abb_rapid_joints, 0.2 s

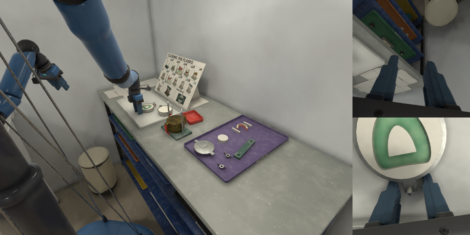R joints -14 34 41 0 -74 -123, 592 -90 19, 0 0 -100, -68 -74 0, 34. L joints 0 -10 139 0 -104 -2, 417 217 250, 42 0 -91, 2 100 1, 38. Torso joints 842. Base. Camera -365 -518 580, 84 17 -52, 16 -99 -6
T_ROB_R: MoveAbsJ [-13.8,33.6,40.6,-0.2,-74.3,-123.5], vmax, fine, tool0;
T_ROB_R: g_MoveTo 33.6;
T_ROB_L: MoveAbsJ [0.3,-10.2,138.9,0.2,-104.0,-1.6], vmax, fine, tool0;
T_ROB_L: g_MoveTo 37.7;
Set_torso [842.0];
Set_base [0.0,0.0,0.0];

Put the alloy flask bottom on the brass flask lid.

T_ROB_R: MoveAbsJ [-13.9,33.7,40.6,-0.2,-74.3,-123.4], vmax, fine, tool0;
T_ROB_R: g_MoveTo 0.0;
